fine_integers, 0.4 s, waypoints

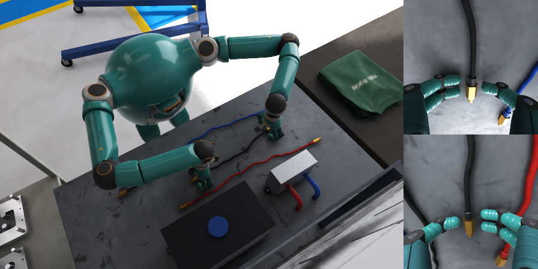R 471 -45 2, -8 -12 -99, 99 8 -9, 33, tips 0 -26 129, 12 24 129, -12 24 130. L 439 321 2, -10 11 -99, -99 -8 9, 32, tips 0 26 129, 12 -24 130, -12 -24 130. Base. Camera 848 -189 998, -47 22 -86, 51 86 -5
47082,-4509,176,20994,22870,-2229,3284,0,-2585,12939,1151,2380,12948,-1152,2439,13028,43930,32096,198,-22799,21209,2315,3249,0,2576,12940,1151,-2357,12962,-1152,-2409,13045,0,0,0

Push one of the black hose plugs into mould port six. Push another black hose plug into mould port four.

47053,-4533,93,20987,22874,-2293,2016,0,-1950,12944,1152,1714,13059,-1151,1614,13027,43927,32092,118,-22744,21201,2268,1978,0,2019,12943,1151,-1692,13079,-1152,-1583,13044,10,-51,-1
